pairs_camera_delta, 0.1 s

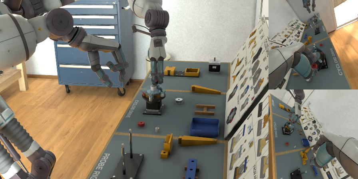R -61 -33 1258, 33 92 22, 85 -39 36, 10, tips 21 36 153, 24 79 155, 9 55 93. L 91 -47 1648, 4 93 37, -8 -37 93, 27, tips 21 -34 153, 34 -81 155, 9 -82 154. Base. Camera 691, -4 -93 -37

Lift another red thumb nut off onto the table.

R: position x=+0 y=+1 z=-1 rotation rx=+0.1 ry=+0.0 rz=+0.0 thumb thumb_x=+0 thumb_y=+0 thumb_z=+0 index index_x=+0 index_y=+0 index_z=+0 middle middle_x=+0 middle_y=+0 middle_z=+0 | L: position x=+0 y=+1 z=+0 rotation rx=+0.5 ry=+13.0 rz=+5.2 grip=-1 thumb thumb_x=+0 thumb_y=-1 thumb_z=+0 index index_x=+0 index_y=+0 index_z=-1 middle middle_x=+0 middle_y=+1 middle_z=+0 | base forward=+0 left=+0 turn_left=+0.0
